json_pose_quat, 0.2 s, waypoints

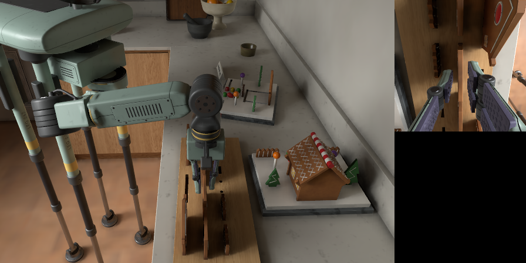R 699 -160 121, 0 0 -100, -85 -52 0, 21. Base. Camera 977 -648 682, -43 69 -59, 85 53 0
{"arm": {"position": [0.699, -0.160, 0.121], "rotation": [0.002, -0.872, 0.489, 0.000], "gripper": 0.021}, "base": [0.000, 0.000, 0.000]}

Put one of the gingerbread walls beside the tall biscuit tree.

{"arm": {"position": [0.698, -0.159, 0.087], "rotation": [0.000, -0.875, 0.485, -0.002]}}
